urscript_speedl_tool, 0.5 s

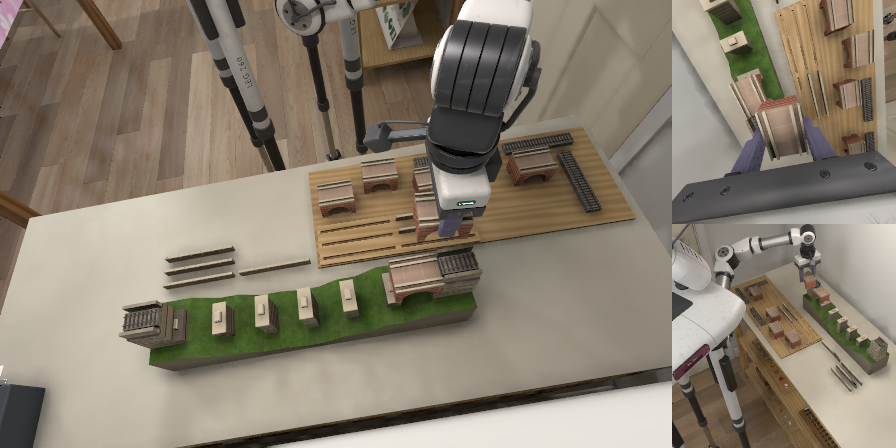R 92 442 254, 0 100 -1, -3 1 100, 50. Base. Camera 670, -10 87 48, 99 12 0

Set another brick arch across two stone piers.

speedl(in_tool([0.184, -0.098, 0.043, 0.00, 0.01, -0.18]), a=5)
rq_move(151)
set_base([0.000, 0.000, 0.000])
